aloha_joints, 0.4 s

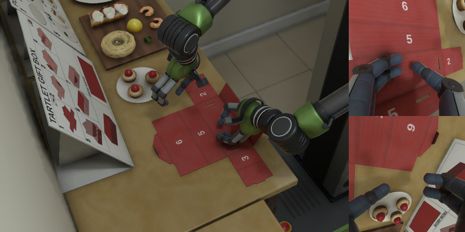R joints -23 -2 87 -7 -104 4, 441 -108 83, 40 0 -92, 86 36 37, 48, tips 0 -34 129, 12 32 131, -12 32 130. L joints -10 -16 73 83 -66 34, 342 10 28, 36 -51 -78, -25 -86 45, 16, tips 0 17 145, 12 -16 147, -12 -16 146. Torso joints 816. Base. Camera 723 640 1014, -23 -58 -78, -90 44 -7
[-0.177, -0.275, 1.277, 1.451, -1.156, 0.597, 0.13, 0.000, 0.017, 0.145, 0.012, -0.016, 0.147, -0.012, -0.016, 0.146, -0.397, -0.042, 1.527, -0.127, -1.807, 0.069, 0.38, 0.000, -0.034, 0.129, 0.012, 0.032, 0.131, -0.012, 0.032, 0.130, 0.816, 0.000, 0.000, 0.000]

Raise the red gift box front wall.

[-0.198, -0.308, 1.208, 1.577, -1.105, 0.274, 0.27, 0.000, 0.018, 0.145, 0.012, -0.016, 0.147, -0.012, -0.052, 0.151, -0.157, -0.043, 1.504, 0.413, -1.703, 0.594, 0.38, 0.000, -0.034, 0.130, 0.012, 0.032, 0.130, -0.012, 0.032, 0.130, 0.815, 0.000, 0.000, 0.000]
